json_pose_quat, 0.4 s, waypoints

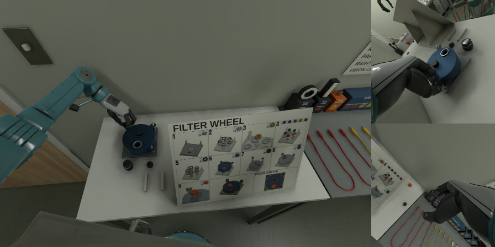R 468 -438 343, 0 0 -100, 92 39 0, 34, tips 15 22 125, 24 72 125, 6 71 125. L 497 336 69, 0 0 -100, 3 100 0, 17, tips 16 -30 124, 25 -62 126, 6 -63 125. Base. Head 10 52. Camera 121 13 620, 60 11 -79, 18 -98 0
{"right": {"position": [0.468, -0.438, 0.343], "rotation": [0.000, -0.554, -0.833, -0.002], "gripper": 0.034, "thumb": [0.015, 0.022, 0.125], "index": [0.024, 0.072, 0.125], "middle": [0.006, 0.071, 0.125]}, "left": {"position": [0.497, 0.336, 0.069], "rotation": [0.001, -0.017, -1.000, 0.002], "gripper": 0.017, "thumb": [0.016, -0.030, 0.124], "index": [0.025, -0.062, 0.126], "middle": [0.006, -0.063, 0.125]}, "base": [0.000, 0.000, 0.000], "head": [0.181, 0.909]}

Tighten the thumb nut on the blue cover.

{"right": {"thumb": [0.015, 0.022, 0.124]}, "left": {"position": [0.497, 0.337, 0.068], "rotation": [0.002, 0.138, -0.990, -0.003], "gripper": 0.023, "thumb": [0.016, -0.027, 0.124], "index": [0.025, -0.065, 0.126], "middle": [0.006, -0.065, 0.125]}}
